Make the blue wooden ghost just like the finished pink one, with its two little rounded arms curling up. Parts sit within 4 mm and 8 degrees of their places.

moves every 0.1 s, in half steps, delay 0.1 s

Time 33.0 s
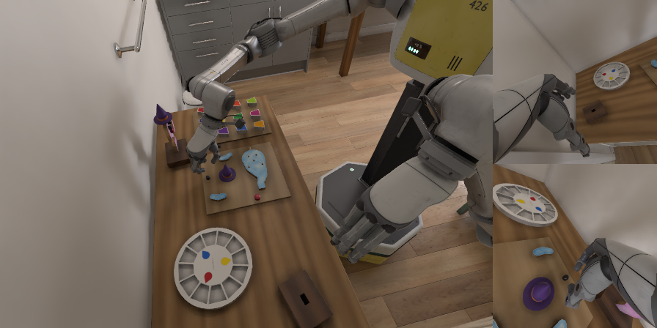C551 R458659382500600501429501429016t516526622i518572624m507547580r489543571e510600480 L546603303500600500585500553104t509510633i525388635m506387635r489387631e624619307

R499512492500496500500t500503499i501496499r500500499
R500506496t500501500i500499500r500500501
Rr500500501
Rt500501500
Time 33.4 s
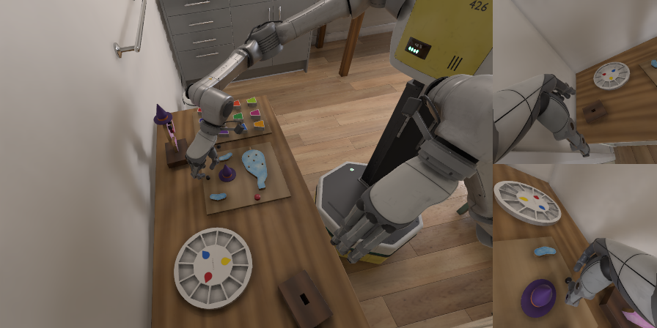C551 R457662380500600501432501427012t516529622i518569623m507547580r489543571e511601477 L546603303500600500585500553104t509510633i525388635m506387635r489387631e624619307

R503498501i500501500
hold
R503508501t500501500
R501520502498500501500
R499528503
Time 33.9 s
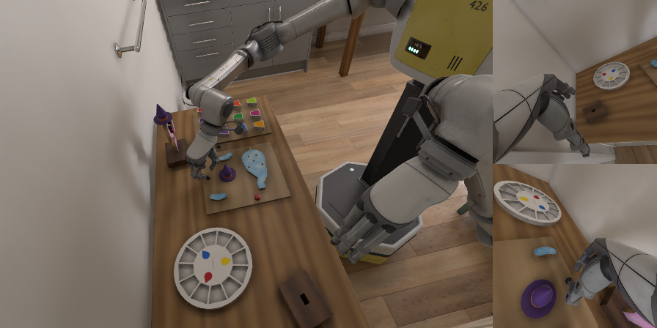C551 R457663380500600501432501427012t516530622i518571624m507547580r489543572e511602476 L546603303500600500585500553104t509510633i525388635m506387635r489387631e624619307

R500526504
R501516504
hold
R503498501
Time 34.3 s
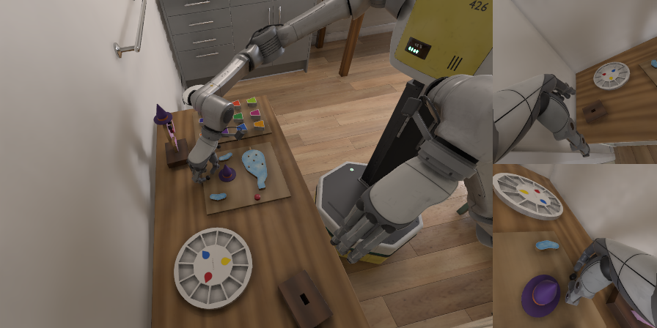C551 R456668380500600500432500427012t516531622i518571624m507547580r489543572e512604476 L546603303500600500585500553104t509510633i525388635m506387635r489387631e624619307

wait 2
R503498501
R503500501
hold
R503500501
R503500501
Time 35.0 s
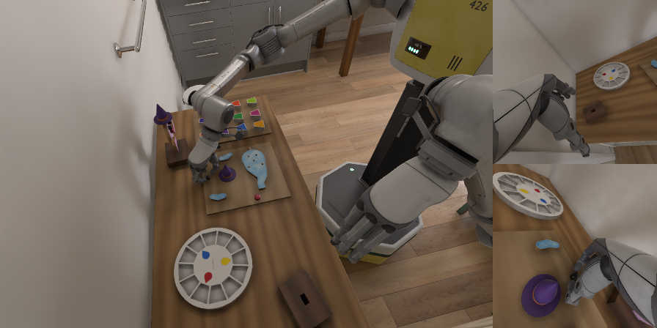C551 R456669381500600500432500427012t516531622i518571624m507547580r489543572e512604476 L546603303500600500585500553104t509510633i525388635m506387635r489387631e624619307

R503502501
hold
R502500499
R502500499
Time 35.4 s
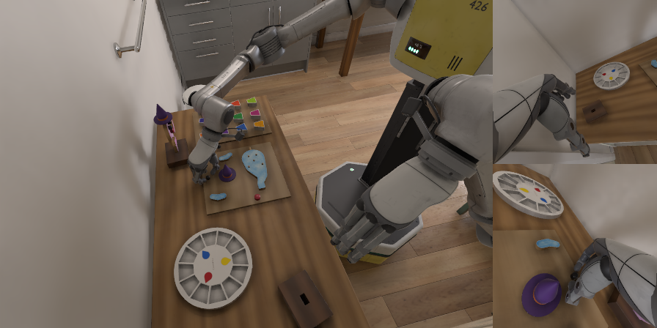C551 R456669381500600500432500427012t516531622i518571624m507547580r489543572e512605476 L546603303500600500585500553104t509510633i525388635m506387635r489387631e624619307

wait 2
Rt500502500i500498500
Rt500504500i500496500
Rt500504500i500496500
Rt501504500i501496500
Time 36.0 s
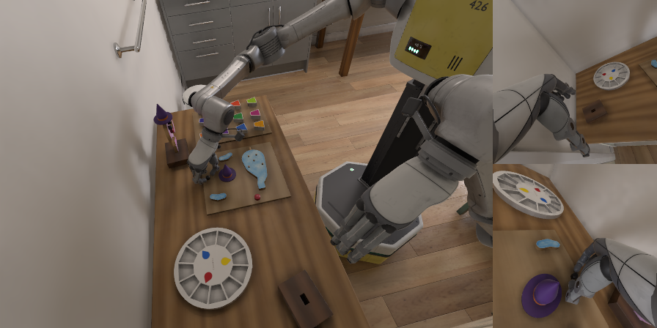C551 R456669380500600500432500427008t517533622i518568623m507547580r489543572e512605476 L546603303500600500585500553104t509510633i525388635m506387635r489387631e624619307

Rt501504500i501496500
Rt501504500i501496500
Rt501504500i500496500
Rt500501500i500499500r500500499
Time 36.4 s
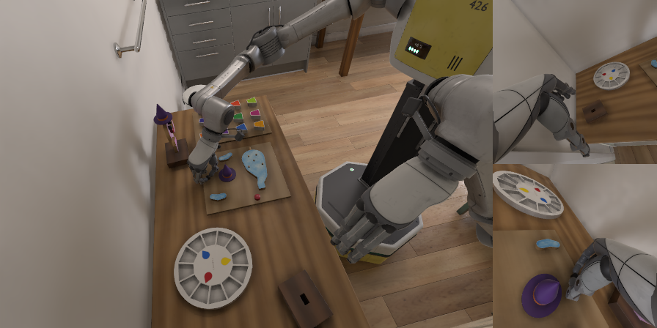C551 R456669380500600500432500427002t517537622i519565623m507547580r489543572e512605476 L546603303500600500585500553104t509510633i525388635m506387635r489387631e624619307

Rt500503499i500497499m500500498r500500497
Rt500504498i500496498m500500496
R503500501t500505498i500495498r500500497
Rt500505499m500500497r500500497
Rt500505499m500500497r500500497
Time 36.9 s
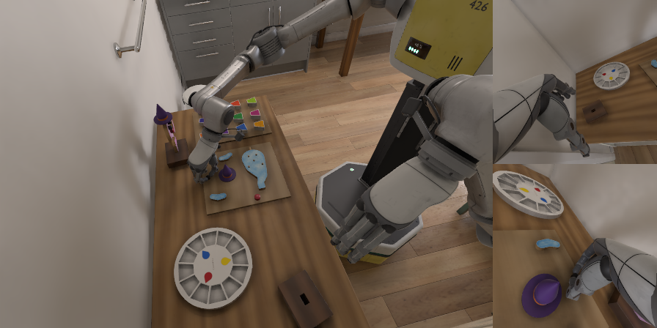C551 R456670380500600500432500427001t518538622i519564623m507547576r489543569e512605476 L546603303500600500585500553104t509510633i525388635m506387635r489387631e624619307

R503500501t500504499m500500497r500500497
Rt500504499m500500497r500501497
hold
Rt500504499m500501498r500501498
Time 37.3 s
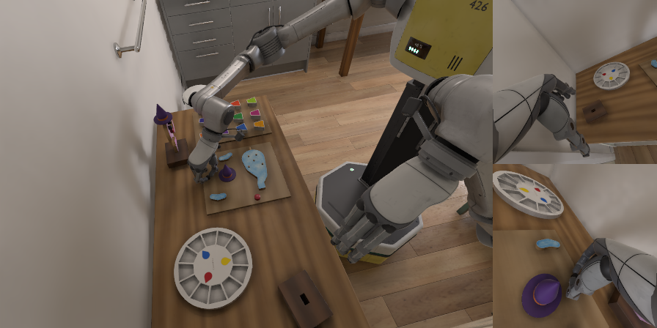C551 R456670380500600500432500427001t518538622i519564623m507547573r489544565e512605476 L546603303500600500585500553104t509510633i525388635m506387635r489387631e624619307

hold
Rt500504499m500501498r500501498
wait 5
Rt500504499i501496499
Rt500504499
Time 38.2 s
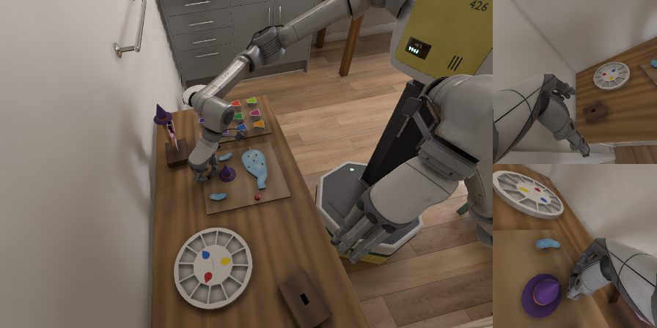C551 R456670380500600500432500427001t518538622i519564623m507548569r489545561e512605476 L546603303500600500585500553104t509510633i525388635m506387635r489387631e624619307

Rt500504499
Rt500504499
Rt499504498
Rt499504498
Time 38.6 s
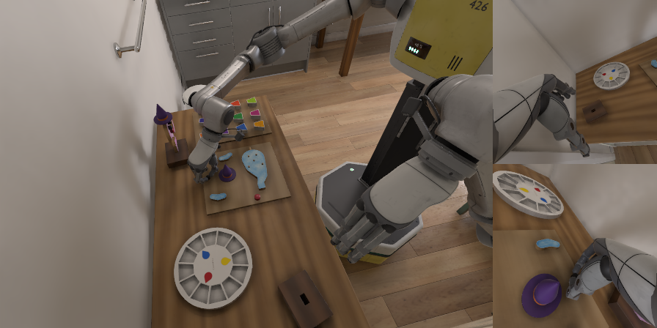C551 R456670380500600500432500427001t518538622i519563623m507548569r489545561e512605476 L546603303500600500585500553104t509510633i525388635m506387635r489387631e624619307

Rt499504499
Rt499504499
Rt499504499
Rt499505499
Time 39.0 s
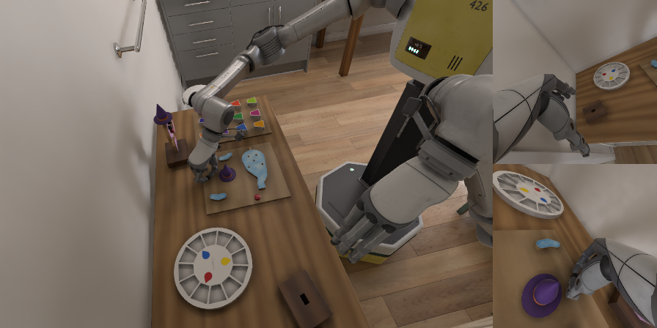C551 R456670380500600500432500427001t518538622i519563623m507548569r489545561e512605476 L546603303500600500585500553104t509510633i525388635m506387635r489387631e624619307

Rt499505499
Rt499504499
R503498501t499504498
R503494501t499504498
R503488501t499504498
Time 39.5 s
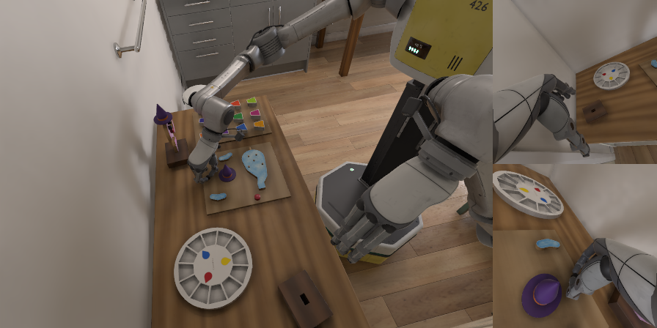C551 R456669380500600500432500427001t518538622i519564623m507548569r489545561e512605476 L546603303500600500585500553104t509510633i525388635m506387635r489387631e624619307

R503484501t499504499
R503484501t499504499
R503486501t499504499
R501490502t499504499
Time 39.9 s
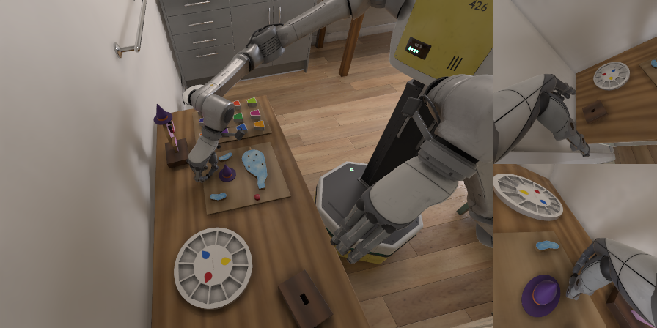C551 R457667381500600500432500427001t518539622i519564623m507548569r489545561e512604476 L546603303500600500585500553104t509510633i525388635m506387635r489387631e624619307

Rt499504499
Rt499505498i500495498
Rt499505498
R503494501t500505498
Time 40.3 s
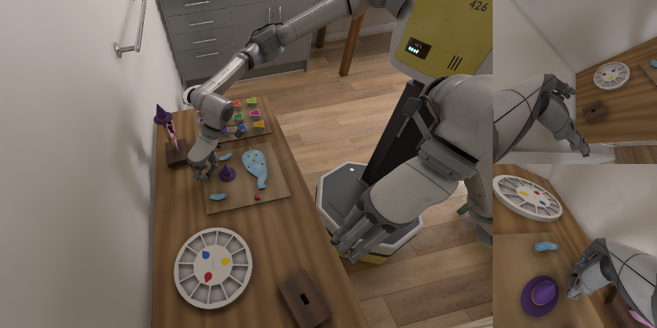C551 R456666381500600500432500427001t518538622i519563623m507548569r489545561e511603477 L546603303500600500585500553104t509510633i525388635m506387635r489387631e624619307

R504490505t499505499
R507482508t499505499
R511474513t499505499
R515470522500502500500t499505498i501495498
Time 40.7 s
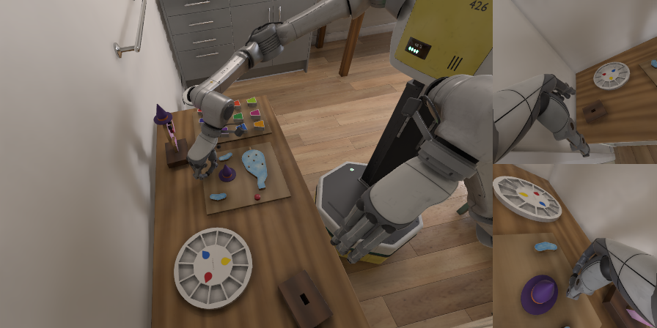C551 R457665381500600500432500427001t518539622i519563623m507548569r489545561e511603478 L546603303500600500585500553104t509510633i525388635m506387635r489387631e624619307

R520472535500504500500t499505498
R526476541500506500500t499505498
R530482544500506500500t499504499
R535486540500506500500t499504499
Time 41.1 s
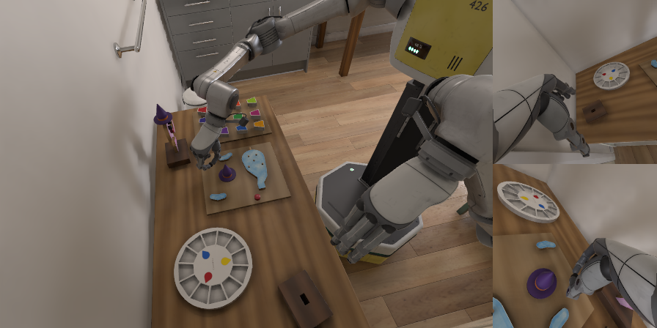C551 R461659388499600500430499429001t518539622i519563623m507548569r489545561e511600487 L546603303500600500585500553104t509510633i525388635m506387635r489387631e624619307

R543490533501506497500t499504499
R548494525501504497500t499505498e509506529
R555498520t499505498
R558500517502502499500t499505498
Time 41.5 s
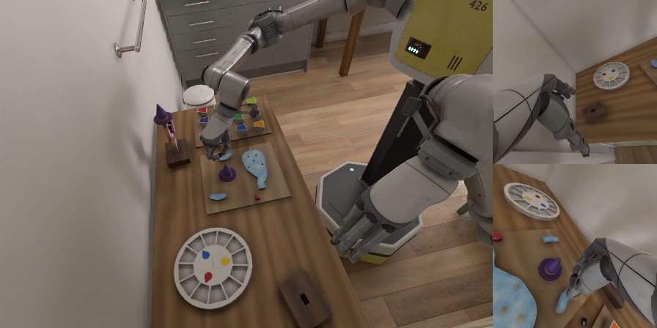C551 R469657395499600499427499432001t518538622i519563623m507548569r489545561e512599496 L546603303500600500585500553104t509510633i525388635m506387635r489387631e624619307

R558500517t499504498
R559500514500502500500t499504499
R558502512499502498500t499505499
R558504512501502497500t499505499
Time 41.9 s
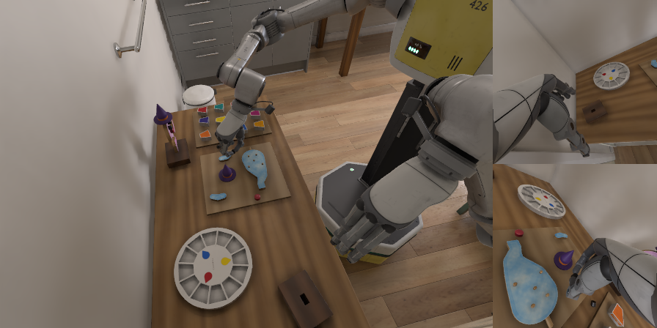C551 R480658398499600500426499433001t518538622i519563623m507548569r489545561e514600502 L546603303500600500585500553104t509510633i525388635m506387635r489387631e624619307

R558506512502502499500t499505498
R556510511t499505498e512518510
R548510509t499505498
R540510508t499505498
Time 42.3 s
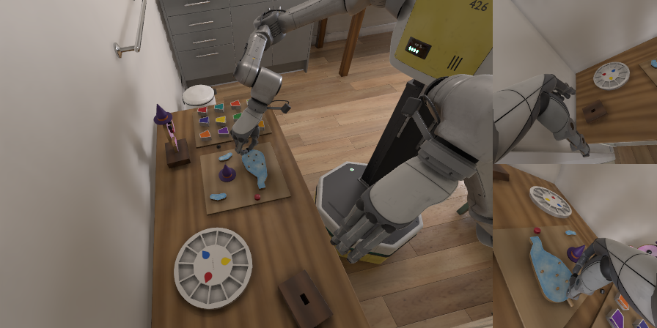C551 R492659401499600500425499434001t518538622i519563623m507548569r489545561e516603505 L546603303500600500585500553104t509510633i525388635m506387635r489387631e624619307

R528508506t499505499
R519504506t499505499
R511502502t499505499
Rt499505498
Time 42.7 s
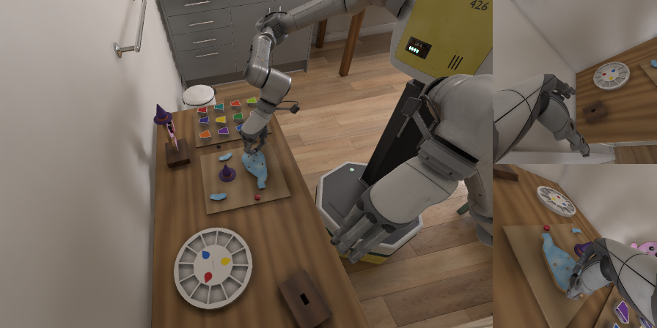C551 R498661402499600500425500434001t518538622i519563623m507548569r489545561e518604507 L546603303500600500585500553104t509510633i525388635m506387635r489387631e624619307

R503498501t499505498
Rt499505498
Rt499505498
R500504500t499505498
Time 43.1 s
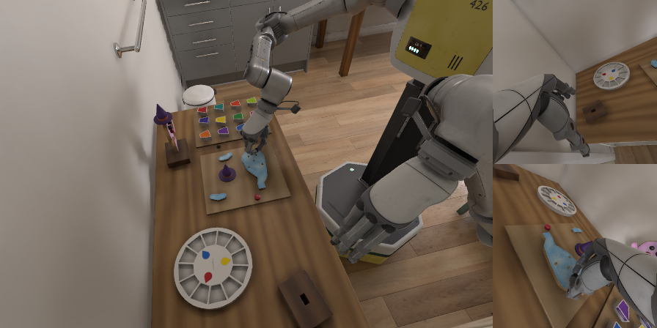C551 R499661402500600500425500434001t518538622i519563623m507548569r489545561e518604507 L546603303500600500585500553104t509510633i525388635m506387635r489387631e624619307

R498508501t499505498
R500510500t499504499
R502508499t499504499
R503506501t499505499
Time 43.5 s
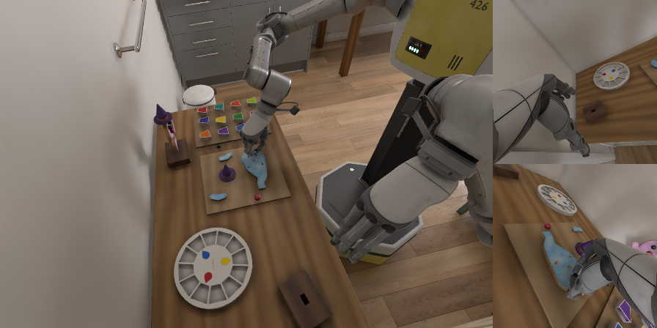C551 R498663402500600500425500434001t518538622i519563623m507548569r489545561e518605507 L546603303500600500585500553104t509510633i525388635m506387635r489387631e624619307

R503504501t499505498
R502504499t499505498
Rt498505498
R502500499t498505499
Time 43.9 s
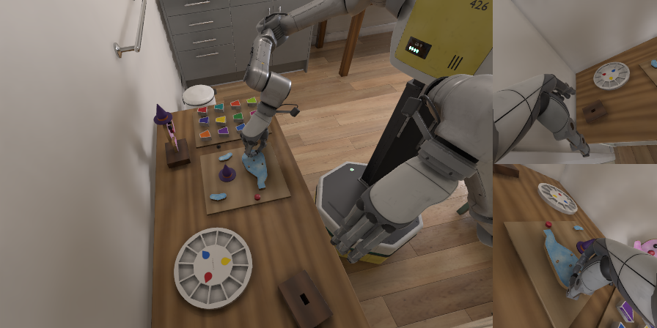C551 R498665402500600500425500434001t518538622i519563623m507548569r489545561e519606507 L546603303500600500585500553104t509510633i525388635m506387635r489387631e624619307

R502500499t498505499
R502502499t498505498
Rt498505498
R501502502t498505498
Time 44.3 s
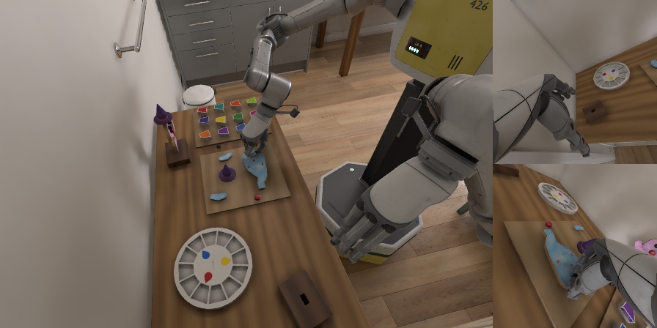C551 R498665402500600500425500434001t518538622i519563623m507548569r489545561e519606507 L546603303500600500585500553104t509510633i525388635m506387635r489387631e624619307

R501504502t498505498
R503504501t498505498
R503502501t498505498
R503502501t498505499
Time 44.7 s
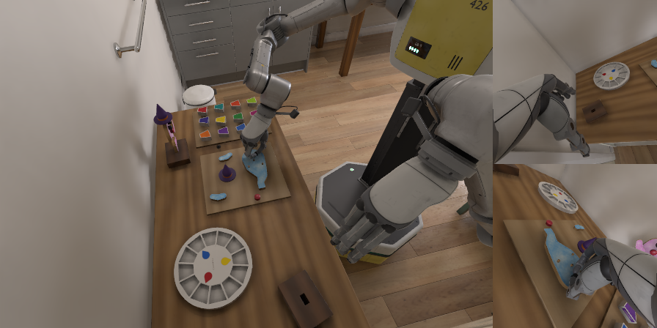C551 R498666402500600500425500434001t518538622i519563623m507548569r489545561e519606507 L546603303500600500585500553104t509510633i525388635m506387635r489387631e624619307

R502502499t498503499i500497499r500500501
R502502499t499503499m500500502r500500502
R503498501t499503499m500500503
R503498501t499504499r500500502
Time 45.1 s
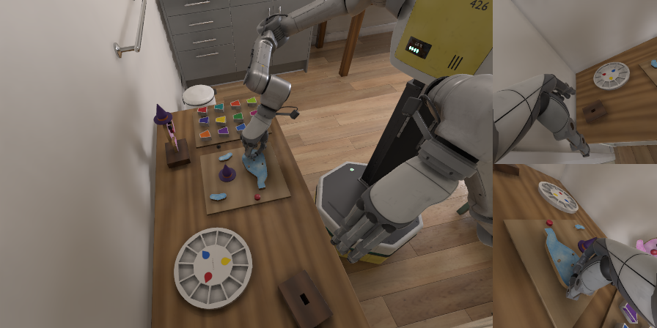C551 R498667402500600500425500434001t518538622i519563623m507548570r489545562e519607507 L546603303500600500585500553104t509510633i525388635m506387635r489387631e624619307

Rt499504499
Rt499504499
Rt499504499
Rt499504499
Rt499503499
Rt499501500i500499500
R502498499t500499500i500501500
hold
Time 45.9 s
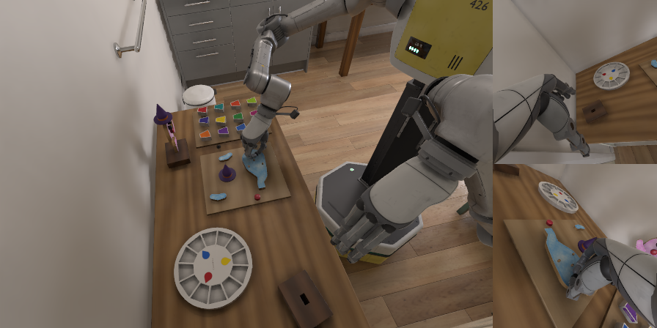C551 R498666402500600500425500434002t517537623i519564624m507548572r489545564e519607507 L546603303500600500585500553104t509510633i525388635m506387635r489387631e624619307

Rt500499500i500501500
Ri500501500
Rt500498500i500502500
Rt499496500i499505500
Ri499504500
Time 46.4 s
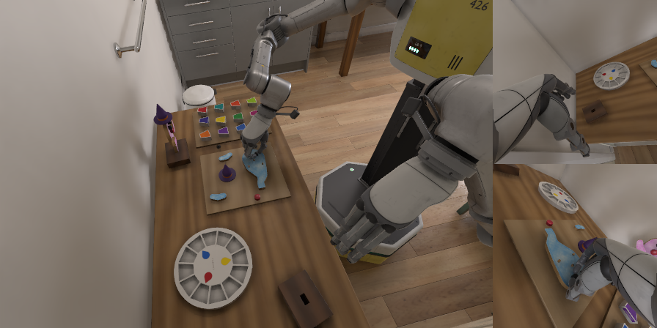C551 R498666402500600500425500434004t517536623i519565623m507548572r489545564e519607506 L546603303500600500585500553104t509510633i525388635m506387635r489387631e624619307

Rt500498500
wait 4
R501496502
R501492502
R503486501i500499500m500499502r500499502
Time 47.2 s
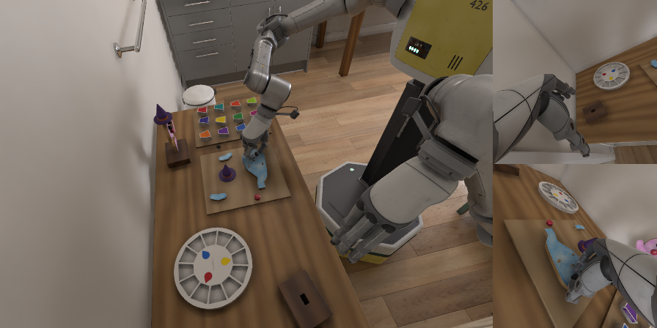C551 R498666402500600500425500434010t517533623i518569623m507548572r489545564e519607507 L546603303500600500585500553104t509510633i525388635m506387635r489387631e624619307

R504482499m500499505r500499504
R504482499i500500501m500499506r500499505
R502486499m500500502r500499504
Rm500500502
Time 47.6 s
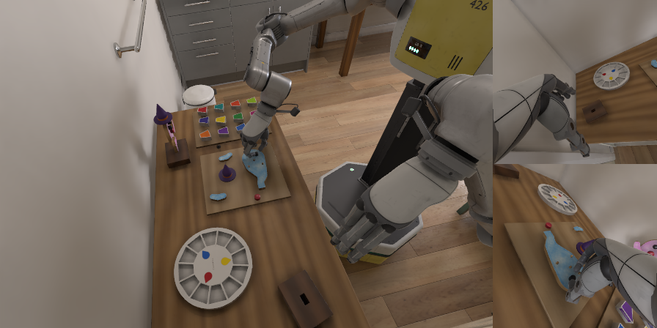C551 R498663402500600500425500434009t517533623i518569624m507547577r489544568e518605507 L546603303500600500585500553104t509510633i525388635m506387635r489387631e624619307

Rm500500502r500500501
Ri500500499r500500501
Rt500502499i500498499
Rt501505500i501495500
R501498504t501505500
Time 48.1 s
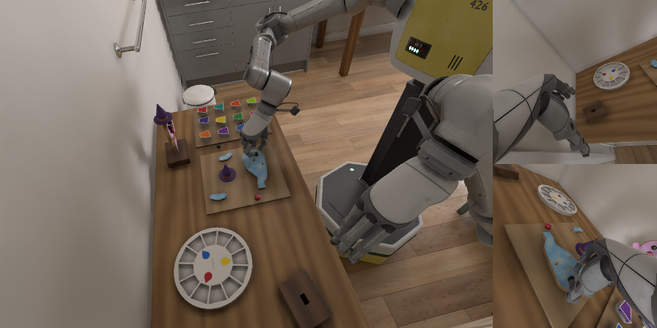C551 R498663402500600500425500434008t517533622i518569624m507547579r489544571e518605507 L546603303500600500585500553104t509510633i525388635m506387635r489387631e624619307

Rt501505500i501495500
R500500504t501505500i500494500
Rt501505500i500495500
Rt501505500i501495500
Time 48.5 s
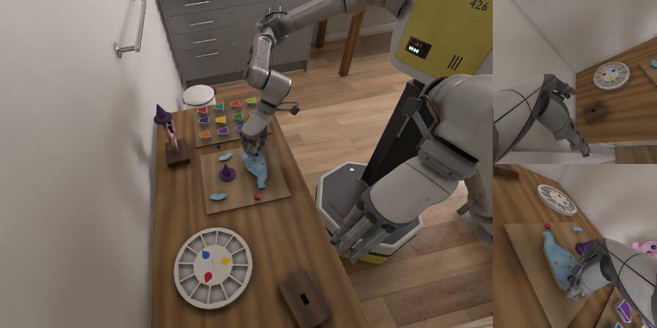C551 R498663403500600500425500434000t518540622i519562624m507547579r489544571e518605507 L546603303500600500585500553104t509510633i525388635m506387635r489387631e624619307

Rt501505500i501495499
R501498502t500503499i500496498
Rt501508497i501491496m500500498r500500497
Rt501513494i502487492m500500496
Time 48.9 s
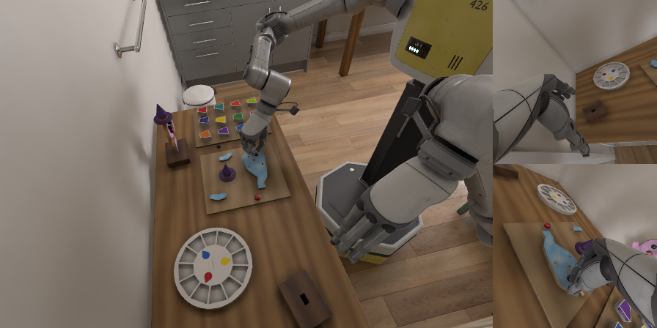C551 R498663403500600500425500434000t519544623i520557624m507547579r489544571e518605507 L546603303500600500585500553104t509510633i525388635m506387635r489387631e624619307

Rt502514494i503486492r500500497
Rt501514494m500500497r500500497
Rt501513494m500500497r500500497
R502502499t501513494m500500497r500500497
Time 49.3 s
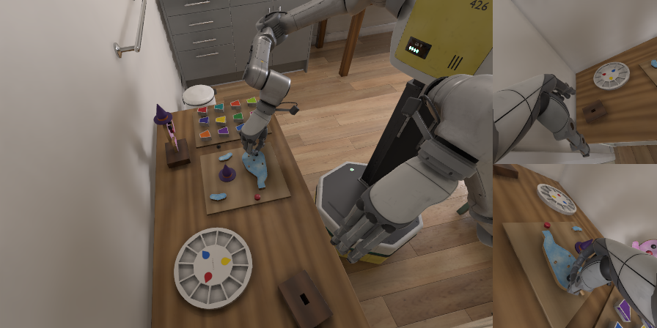C551 R498663403500600500425500434000t519546622i521556623m507547575r489544567e518604507 L546603303500600500585500553104t509510633i525388635m506387635r489387631e624619307

R502508499t501513494m500500497r500501497
R503512501t501513494m500500497r500501497
R503514501t501514494m500500497r500501497
R503514501t501514495m500501497r500501498
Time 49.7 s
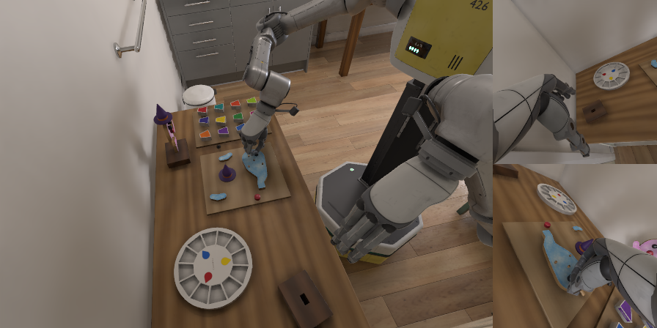C551 R498664403499600500425499434000t519545621i520555623m507547571r489545563e518605507 L546603303500600500585500553104t509510633i525388635m506387635r489387631e624619307

Rt501514495r500501498
Rt501514495m500501499r500502499
R503512503t501514495m500501499
Rt501514495
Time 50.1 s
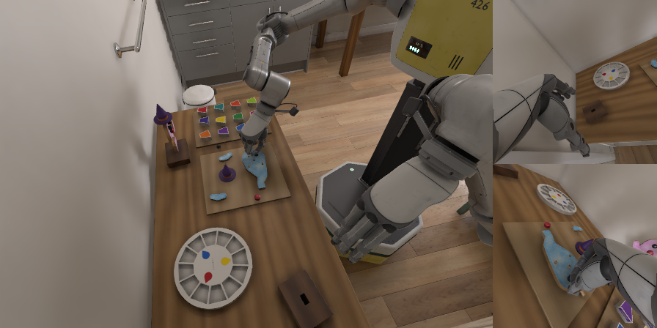C551 R498664403499600499425499434000t519545621i520555622m507548568r489547560e518605507 L546603303500600500585500553104t509510633i525388635m506387635r489387631e624619307

Rt501514495
Rt501514495
Rt501514495
Rt501514495
Rt501514495
Rt501514495
Rt501514495
Rt501514495
R503506503t501514495
R501498504t501514495
R500484504t501514495
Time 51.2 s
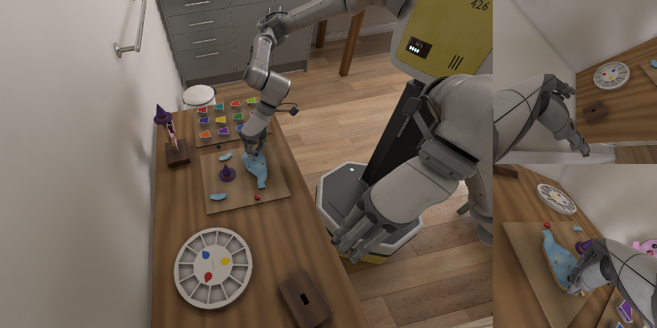C551 R498664403500600500425499434000t519545621i520555622m507549568r489547560e518605507 L546603303500600500585500553104t509510633i525388635m506387635r489387631e624619307

R496468506t501514495
R488462509496508500500t501514494
R479470512492520495500t501514494
R473480514488528492500t501514494
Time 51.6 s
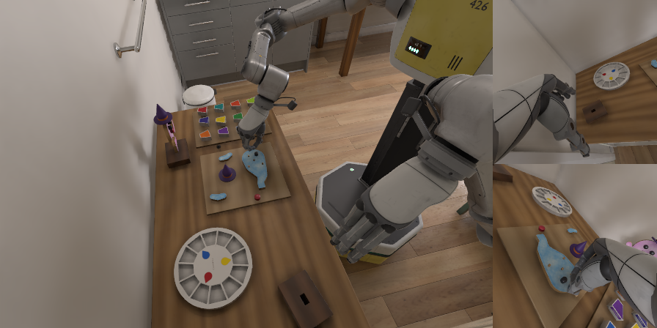C551 R495658404500600498422499437000t519546622i520556623m507549568r489547560e517602509 L546603303500600500585500553104t509510633i525388635m506387635r489387631e624619307

R470484516488530492500t501514494
R468486518489530493500t501514494
R470486518489530493500t501514494
R473488514490526495500t501514494
